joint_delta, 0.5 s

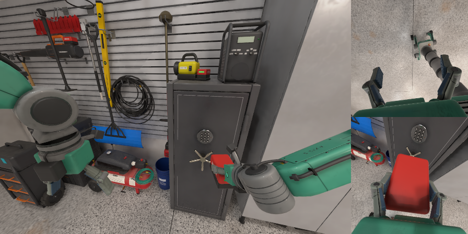R joints 116 38 53 138 -148 -76 -65, 495 -199 266, 81 1 -59, 1 -100 0, 77. L joints 170 12 19 132 -21 -44 32, 338 226 352, 0 0 -100, 0 -100 0, 116. Torso joints 491. Base. Head 0 22. Camera 139 -4 632, 93 0 -38, 0 -100 0

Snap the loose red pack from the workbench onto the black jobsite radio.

R501504499502498500499490 L499498502499501500502500 B501500499 E500500
